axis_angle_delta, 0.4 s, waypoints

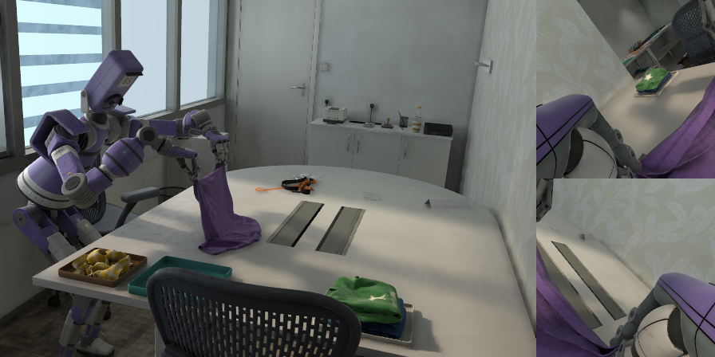R 595 -135 272, 29 17 -94, 81 48 33, 0, tips 14 44 125, 23 51 126, 4 46 125, -13 47 122. L 594 136 271, 29 -16 -94, -82 47 -33, 0, tips 13 -39 125, 23 -50 126, 4 -53 126, -13 -47 122. Base. Camera 1384 -1879 782, -27 93 -26, 95 29 6

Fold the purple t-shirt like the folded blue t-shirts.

right position: -4.7 0.0 -4.1; rotation: -0.49 0.83 0.26 4.9; thumb: 0.5 3.0 -1.4; index: -0.5 -2.1 -1.0; middle: 0.2 -0.8 -0.5; ring: 0.0 0.1 0.0
left position: -4.5 -0.1 -4.1; rotation: 0.44 0.82 -0.36 4.9; thumb: 0.6 -3.2 -1.5; index: -0.4 1.9 -0.9; middle: 0.1 1.0 -0.6; ring: 0.0 0.0 0.0
